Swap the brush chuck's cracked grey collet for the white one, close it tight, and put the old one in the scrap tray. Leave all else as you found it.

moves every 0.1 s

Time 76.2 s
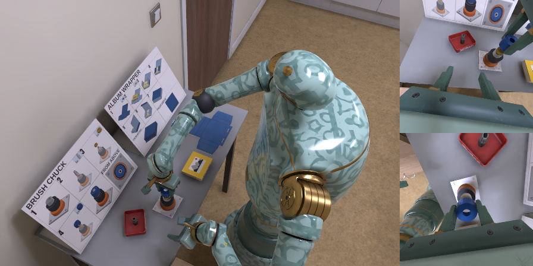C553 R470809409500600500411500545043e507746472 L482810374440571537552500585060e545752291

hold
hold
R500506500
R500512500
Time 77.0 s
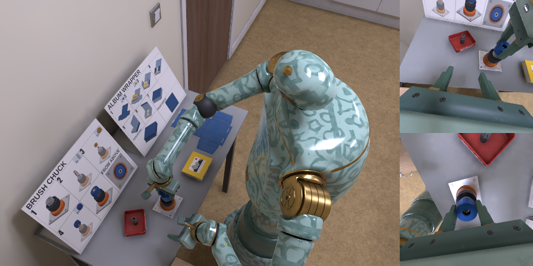C553 R470815408503600504411501545043e508748468 L482810375440571537552500585060e545752291

R500501498508500496500
R500501500507500497500
R501500502503500499500
R501500502499500501500
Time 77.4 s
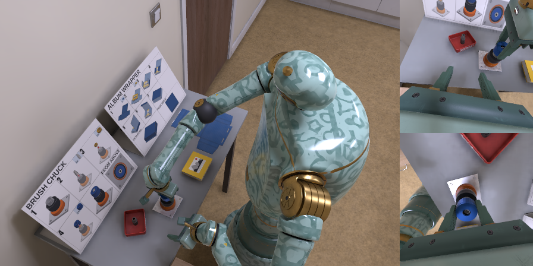C553 R470816408506599512411500545043e508746460 L482810374440571537552500585060e545752291

R501501502495500502500
R501501502493500503500
R501501501493500504500
R501502500494500503500
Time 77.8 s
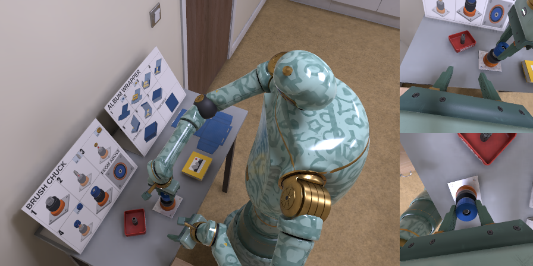C553 R470816408501600502411500545043e508749468 L482810374440571537552500585060e545752291

R500502500
R500502500
hold
hold
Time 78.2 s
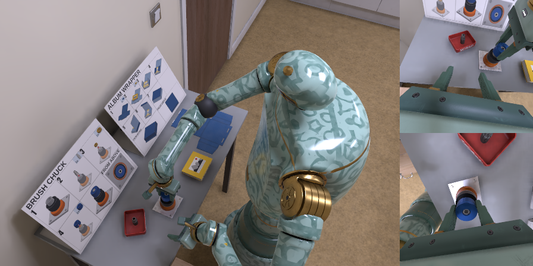C553 R470817408500600500411500545043e509749469 L482810374440571537552500585060e545752291

R500502501500523500500
R500502501500546500500
R500502501501555501500
R501502500501556501500
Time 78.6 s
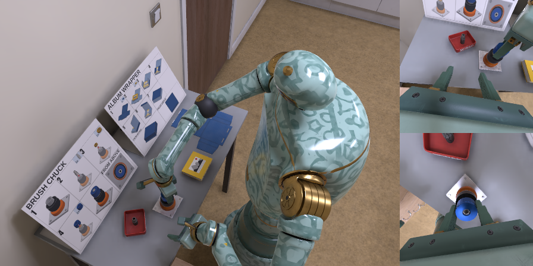C553 R470817408500600500456500590043e509750469 L482810374440571537552500585060e545752291

R501502500501556500500
R501502500502556500500
R501502500502556500500
R501502500502556500500
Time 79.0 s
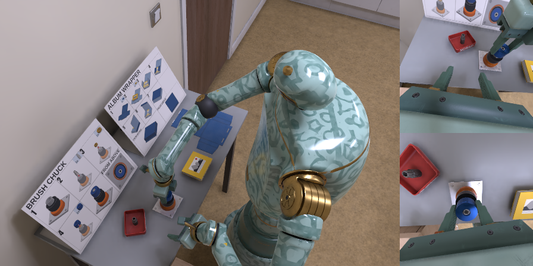C553 R470817409500600499537501593042e509750469 L482810375440571537552500585060e545752291

R501501500502556500500
R501501500502556500500
R501501499502555500500
R501501499502555499500
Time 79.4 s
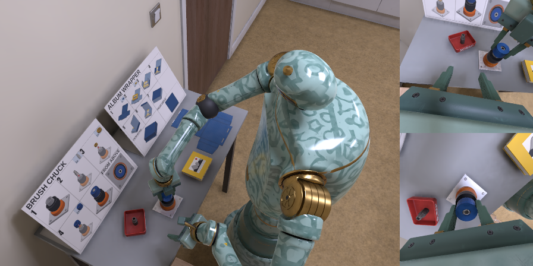C553 R470817409499600499594501535042e510751470 L482810375440571537552500585060e545752291

R501501499502556499500
R500501499502556499500
R500501499502555499500
R500501499501555499500
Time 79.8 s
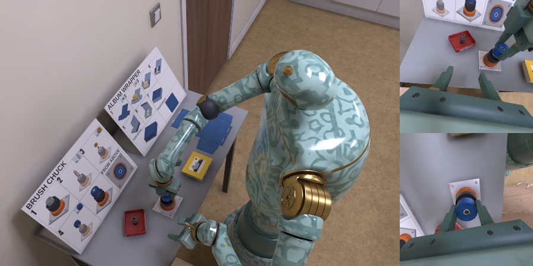C553 R470817409500600500589500455042e510752469 L482810375440571537552500585060e545752291

R500501499501556500500
R500501499501556500500
R500501499501556500500
R499501499501556500500
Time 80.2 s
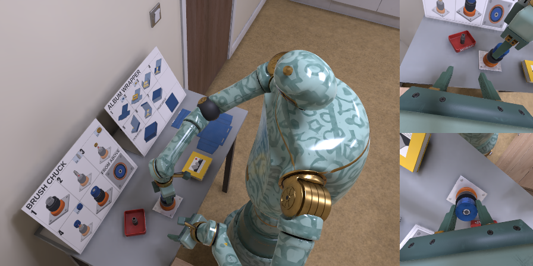C553 R471817409500600500526500404042e511753468 L482810375440571537552500585060e545752291

R499501499501556500500
R499501499501556501500
R499501500502556501500
R499501500502552500500
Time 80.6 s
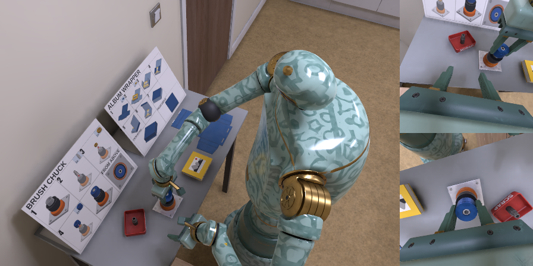C553 R471817408500600499447499415042e512754468 L482810374440571537552500585060e545752291

R500500500502532500500
R500500500502512500500
hold
hold
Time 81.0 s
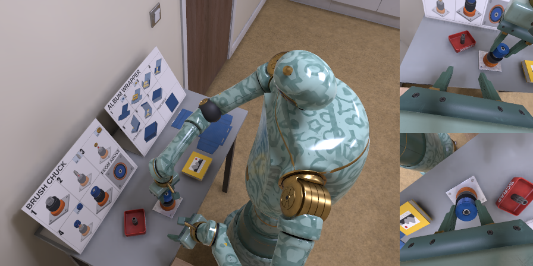C553 R470817408500600499431499427042e512755468 L482810375440571537552500585060e545752291

R500500501501494500510
R500500501501486500500
R500500501501470500500
R500500500500454500500
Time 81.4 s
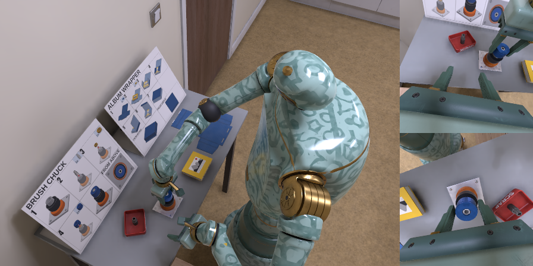C553 R470817409500600500459500409052e512755468 L482810374440571537552500585060e545752291

R500500500499447499500
R500499500499446499500
R500499500500446500500
R501500500499446500500e496496502
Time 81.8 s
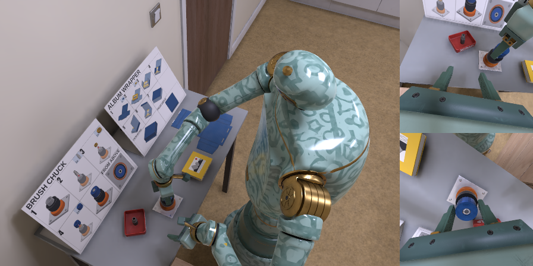C553 R470817409500600500539500408052e511754468 L482810374440571537552500585060e545752291

R501500500499446500500
R500499501499446500500
R500499501499446500500
R500500500499446499500
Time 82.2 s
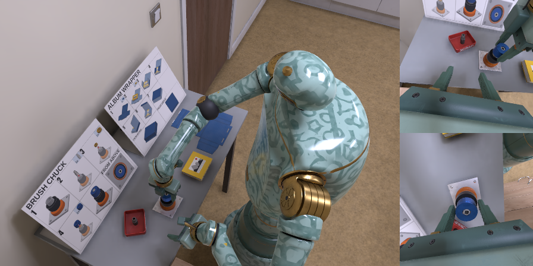C553 R470817409500600500594500465052e510752469 L482810374440571537552500585060e545752291

R500500500500446500500
R500499500499446500500
R501499501499446500500
R501500501499446500500
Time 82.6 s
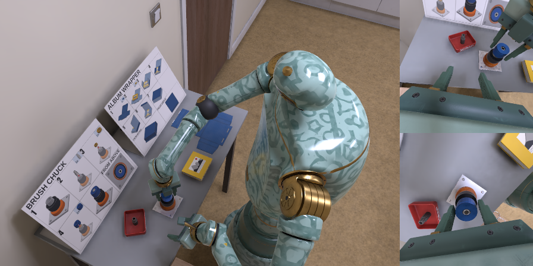C553 R470817409500600500589500545052e510752469 L482810374440571537552500585060e545752291

R500500500499446500500
R500500499499446499500
R500500500499446499500
R500499500499446500500e497496501
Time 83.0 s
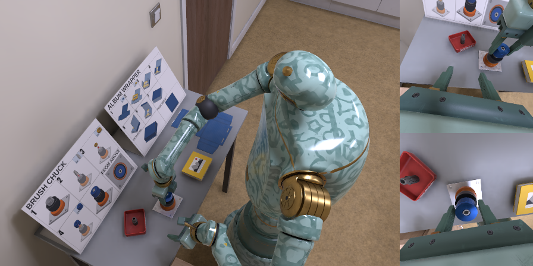C553 R470817409501600500528500596052e510751469 L482810374440571537552500585060e545752291

R500499500499445500500
R500499501499445500500
R501500500499446500500
R501500500499450500500
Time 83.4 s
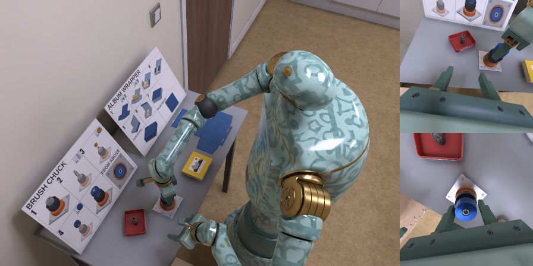C553 R470817409500600500449500586052e509750469 L482810374440571537552500585060e545752291

R500500500499469500500
R500500500500489500500
hold
R500499500500500500460
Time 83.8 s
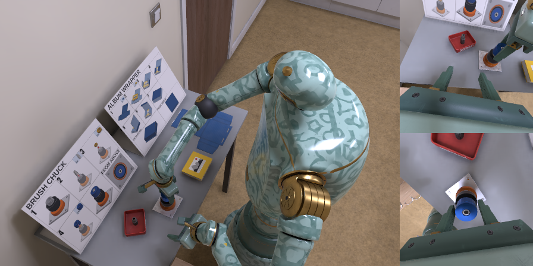C553 R470817409500600500434500575052e509750469 L482810374440571537552500585060e545752291

R500499501500500500460
R500499501500501500460
R500500501500501500490
R500500501500504500490
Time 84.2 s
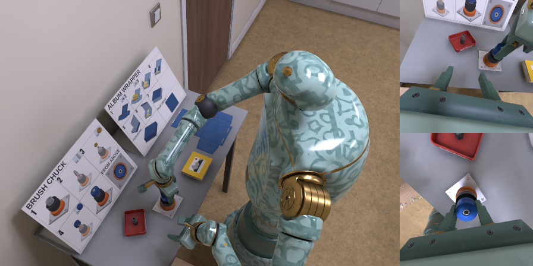C553 R470817408500600500435500576042e509750469 L482810374440571537552500585060e545752291

R500500501500523500490
R500500501501543500500 L500500500
R500500501501553500500
R500500501501554501500
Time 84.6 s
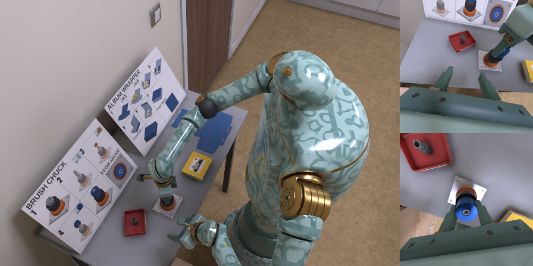C553 R470817409500600499503501600042e509751470 L482810374440571537552500585060e545752291

R500500501502554501500
R500500501502555500500
R500500501502555500500
R500500501503554500500
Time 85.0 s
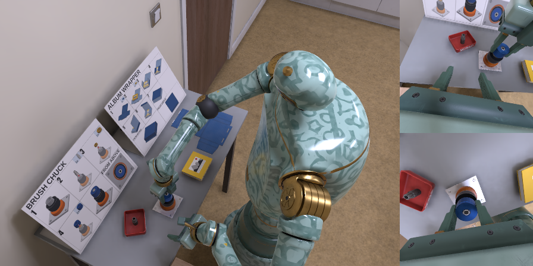C553 R470817409500600498569502573042e510752470 L482810374440571537552500585060e545752291

R500500501503554499500
R500500501503554499500
R500500501503554499500
R500500500502555499500
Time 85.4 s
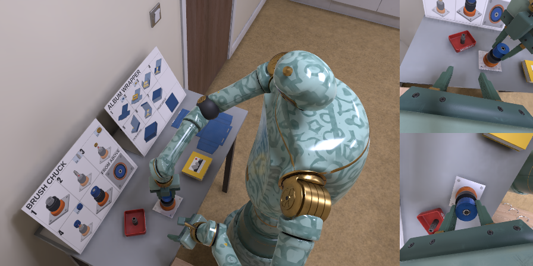C553 R470817409499600499600501500042e510753470 L482810374440571537552500585060e545752291

R500500500502555499500
R500500500502554499500
R500500500502554499500
R500500500501554499500e499498498
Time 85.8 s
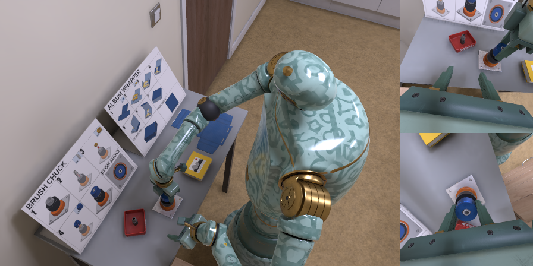C553 R470818409500600500568500426042e511753469 L482810374440571537552500585060e545752291

R500500500501555500500
R500500500501555500500
R500500500501554500500
R500500501502554500500
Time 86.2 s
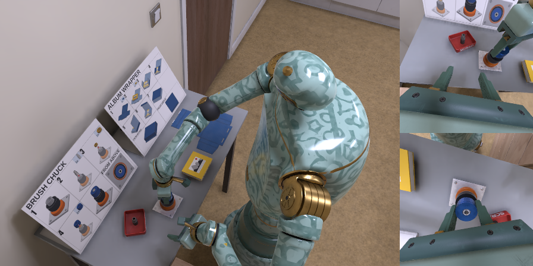C553 R470818409500600499492499400042e511754469 L482810374440571537552500585060e545752291

R500500501502555499500
R500500501502555499500
R500500501502554500500
R500500501502550500500
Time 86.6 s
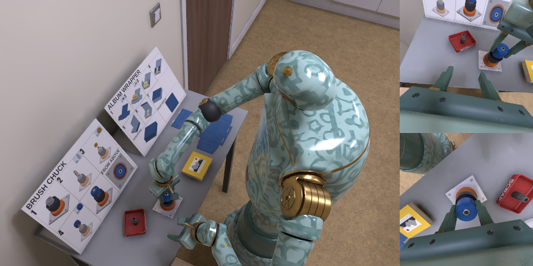C553 R470818408499600498417499445042e513755469 L482810374440571537552500585060e545752291

R500500501502532499500
hold
hold
R501500501502500499500
hold
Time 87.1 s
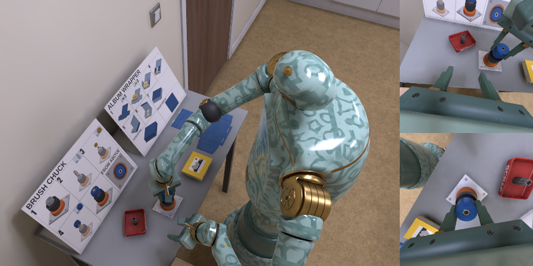C553 R470818408499600498411499454042e513756468 L482810374440571537552500585060e545752291

hold
R500500501502494499510
R500500501502485499500
R501499500501469499500
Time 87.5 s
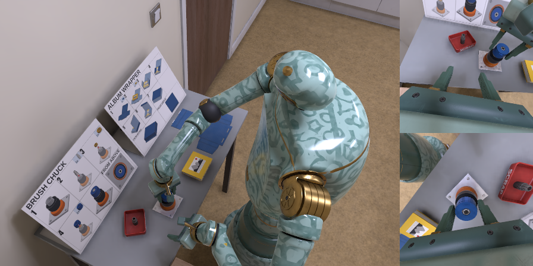C553 R470818409500600500420500440052e513755468 L481810374440571537552500585060e545752291

R501499499500455499500
R501499500499448499500
R501499500499447499500
R500499500499447500500
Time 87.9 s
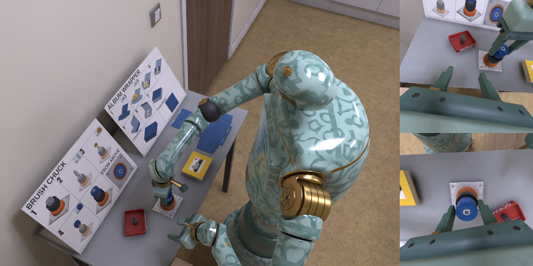C553 R470818409500600500484500401052e512754468 L482810374440571537552500585060e545752291

R500500500499447500500
R500500501499446500500
R500500501499446500500
R500499500499447500500e496494500
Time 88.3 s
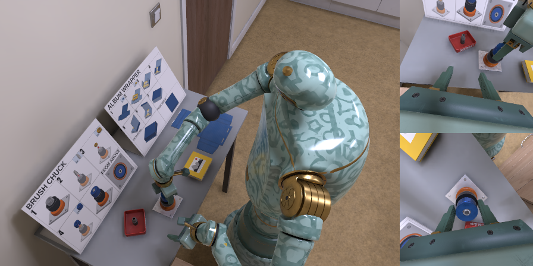C553 R470818409500600500561500421052e511754469 L482810374440571537552500585060e545752291

R500499500500447500500
R500500500500447500500
R501500500499447499500
R501499500499447499500
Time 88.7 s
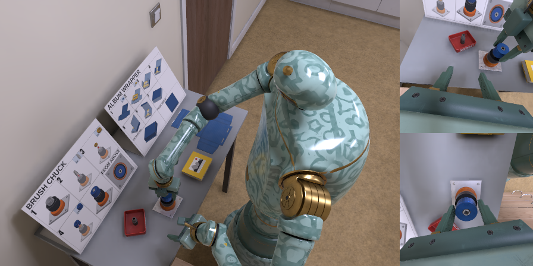C553 R470818409500600500599500489052e510752469 L482810374440571537552500585060e545752291

R500499500499446500500
R500500500499446500500
R500500500499447500500
R500500500499447500500
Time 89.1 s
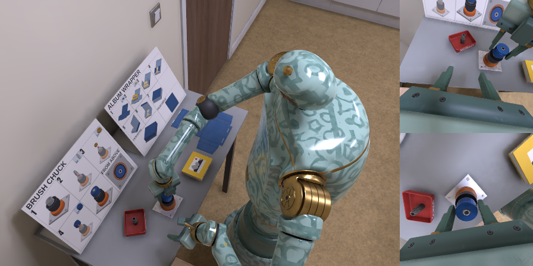C553 R470818409500600500576500564052e510751469 L482810374440571537552500585060e545752291

R500499501499447500500
R501499501499447500500
R501500500499446500500
R500500500500446500500
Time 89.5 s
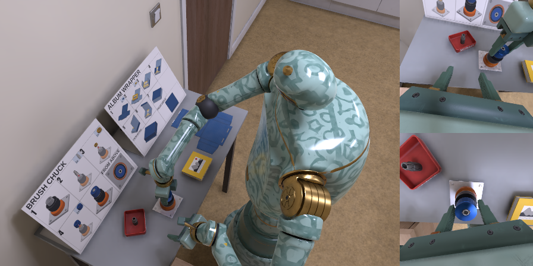C553 R470818409500600500506500600052e510751469 L482810374440571537552500585060e545752291

R500499500500447500500
R500499500499447499500
R500500500499451499500e497497501
R500500500499469500500
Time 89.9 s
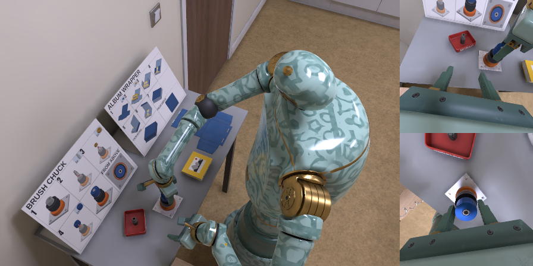C553 R470818409500600500437500578052e509750469 L482810374440571537552500585060e545752291

hold
hold
R501499500500500500460
R501500500500500500460
